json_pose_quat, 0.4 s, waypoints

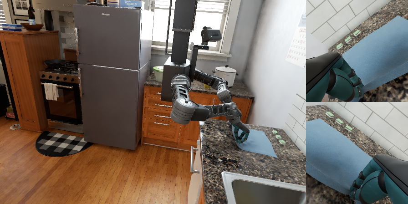R 434 -327 961, -1 0 -100, 100 -2 -1, 0, tips 16 41 124, 22 52 126, 2 48 124, -12 47 122. L 442 -118 960, 0 1 -100, -100 2 0, 0, tips 15 -41 125, 22 -52 126, 3 -54 126, -12 -47 122. Base. Camera 54 -1400 1597, -14 91 -40, 98 18 7
{"right": {"position": [0.434, -0.327, 0.961], "rotation": [0.003, -0.713, -0.701, 0.002], "gripper": 0.000, "thumb": [0.016, 0.041, 0.124], "index": [0.022, 0.052, 0.126], "middle": [0.002, 0.048, 0.124], "ring": [-0.012, 0.047, 0.122]}, "left": {"position": [0.442, -0.118, 0.960], "rotation": [0.002, -0.702, 0.712, 0.004], "gripper": 0.000, "thumb": [0.015, -0.041, 0.125], "index": [0.022, -0.052, 0.126], "middle": [0.003, -0.054, 0.126], "ring": [-0.012, -0.047, 0.122]}, "base": [0.000, 0.000, 0.000]}

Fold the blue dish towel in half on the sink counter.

{"right": {"position": [0.445, -0.328, 0.967], "thumb": [0.022, 0.081, 0.100], "index": [0.018, 0.024, 0.111], "middle": [0.005, 0.039, 0.118]}, "left": {"position": [0.454, -0.118, 0.968], "rotation": [0.003, -0.702, 0.712, 0.003], "thumb": [0.021, -0.083, 0.099], "index": [0.018, -0.026, 0.112], "middle": [0.005, -0.040, 0.118]}}
